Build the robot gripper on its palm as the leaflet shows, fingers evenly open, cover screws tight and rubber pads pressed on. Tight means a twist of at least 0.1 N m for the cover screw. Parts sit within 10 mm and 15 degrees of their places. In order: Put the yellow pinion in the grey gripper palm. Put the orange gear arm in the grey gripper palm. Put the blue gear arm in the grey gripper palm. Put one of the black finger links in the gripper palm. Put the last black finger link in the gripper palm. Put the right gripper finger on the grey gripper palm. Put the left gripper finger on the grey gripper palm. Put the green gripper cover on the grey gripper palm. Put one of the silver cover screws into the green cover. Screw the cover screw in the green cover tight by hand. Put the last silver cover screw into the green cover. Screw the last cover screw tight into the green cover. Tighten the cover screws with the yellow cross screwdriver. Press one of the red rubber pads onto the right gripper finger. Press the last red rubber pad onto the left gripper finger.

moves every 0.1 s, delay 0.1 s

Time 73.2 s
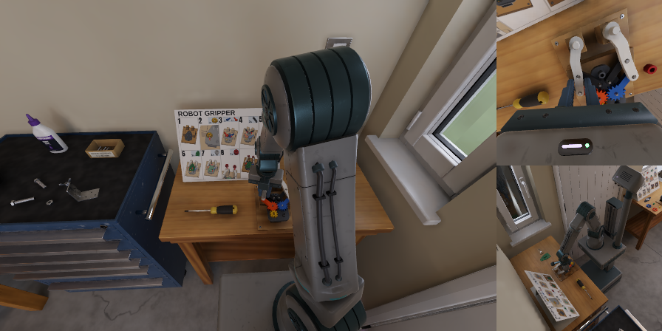C546 R514652360501600500598499480018e518526303

hold
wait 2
R500495500
R502489500
R508481502500499500500
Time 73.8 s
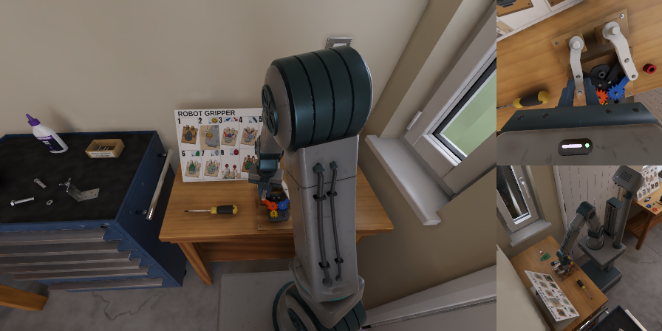C546 R514651360500600500598499480018e518525302

R517476505500498500500
R532482509500496500500
R546491512500493500508
R555497515500492500500
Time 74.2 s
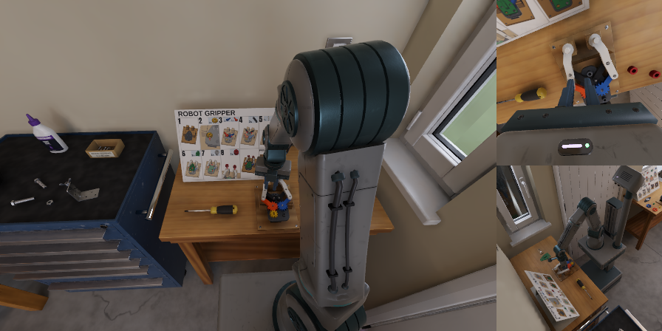C546 R522643362500600500599500483018e523523298

R558499516500492500500
R559499516500492500500
R559500516500492500500
R560500516500492499500
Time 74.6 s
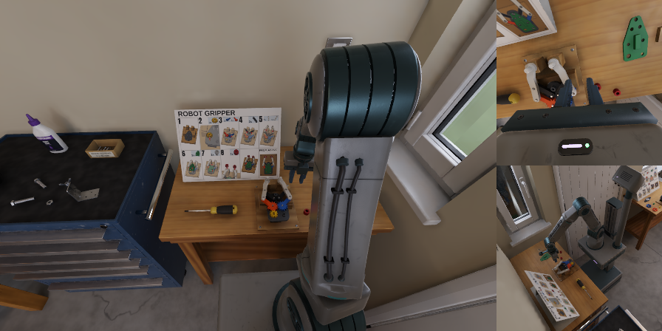C546 R547642369500600500600500495026e531525305

R559502515500493499500
R553510514501493500500
R546520512501494500500
R531529509500496499500
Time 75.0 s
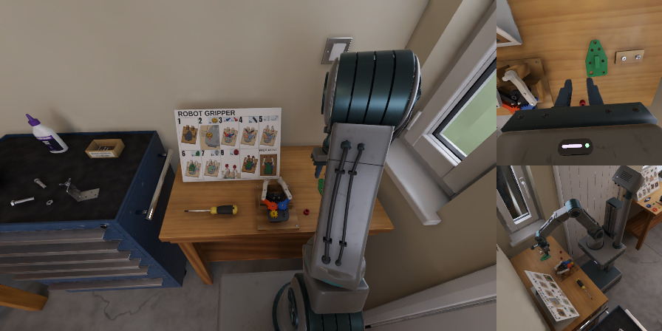C546 R572644376500600500600500506026e540530315

R516533505500498499500
R506524502
R502513500
hold
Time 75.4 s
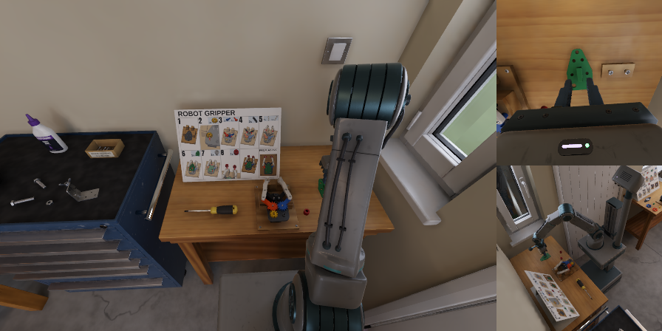C546 R581656378500600500599500511026e546536324

hold
hold
hold
R500502500
R500505501500499500500
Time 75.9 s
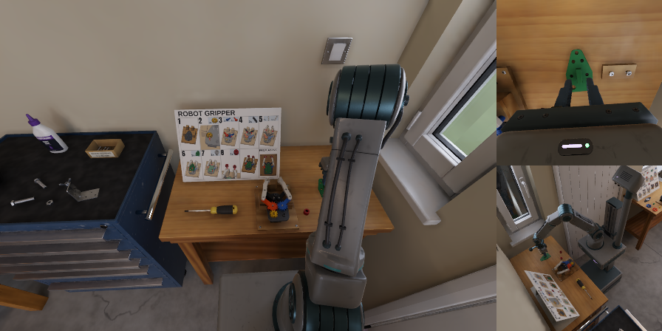C546 R581657378501600500599499510026e546537325

R500510501
R500515501500499500500
R500517500
R500514500
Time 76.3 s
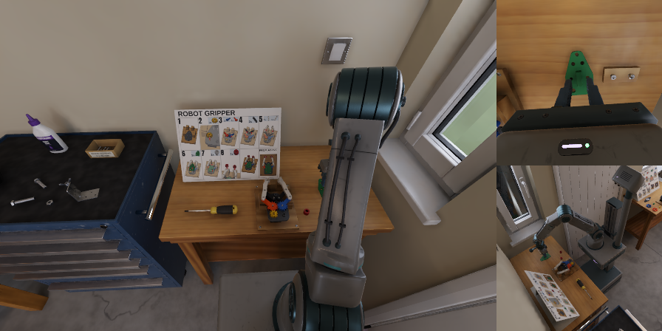C546 R581662379500600500599500512026e547539327

R500509500
R500504500
R500501500
hold
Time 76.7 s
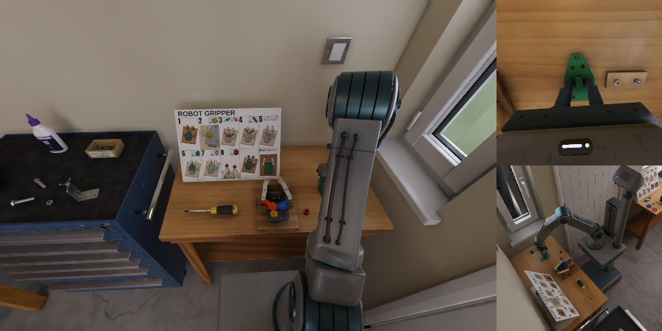C546 R581666378501600500599500512026e548541330

R500500500500500500474
hold
hold
hold
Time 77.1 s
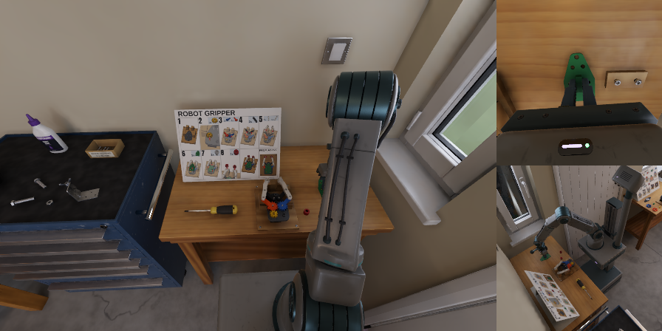C546 R581666379500600500599500512011e548541330

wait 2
R500495500
R499488500
R496474498e489487486
R490462495
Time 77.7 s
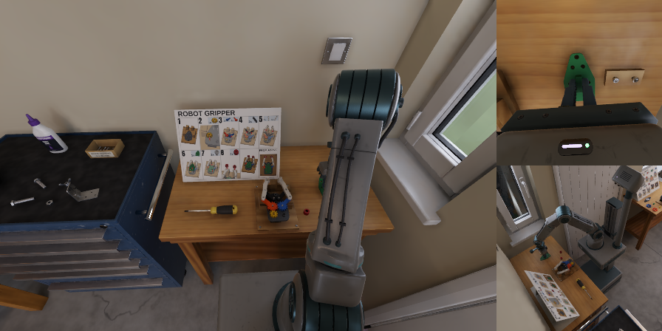C546 R581662378500600500599500512011e547540328

R476458487
R464463480500501500500
R454476475499502500500
R447489472499502501500
